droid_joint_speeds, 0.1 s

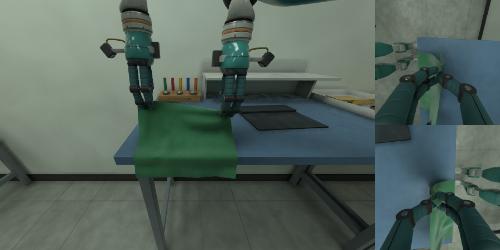R joints 87 41 -68 81 91 -94 -122, 497 -100 942, -11 1 -99, -99 -1 11, 0, tips 0 -8 145, 12 4 147, -12 5 146. L joints 103 43 -92 77 109 -81 -128, 512 105 959, -11 0 -99, 99 0 -11, 0, tips 0 7 147, 12 -6 147, -12 -5 148. Torso joints 480. Base. Head 0 29. Camera 199 0 1062, 88 0 -48, 0 -100 0

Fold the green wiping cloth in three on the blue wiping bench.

[-0.02, -0.19, -0.05, -0.40, -0.02, -0.02, -0.22, 1.00, 0.000, 0.000, 0.000, 0.000, 0.000, 0.000, 0.000, 0.000, 0.000, -0.14, -0.18, 0.02, -0.38, 0.02, -0.06, -0.24, 1.00, 0.000, 0.000, 0.000, 0.000, 0.000, 0.000, 0.000, 0.000, 0.000, 0.000, 0.000, 0.000, 0.00, 0.00, 0.00]
